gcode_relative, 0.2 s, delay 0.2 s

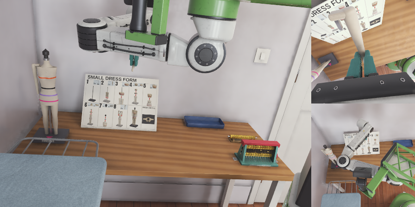R 773 -224 396, 4 -9 -100, -89 -46 0, 12. Base. Camera 48 711 683, 48 -79 -38, -82 -56 10

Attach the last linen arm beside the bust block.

G91 G1 X21.7 Y44.6 Z18.6 A-1.2 B-0.6 C0.3 S0.2
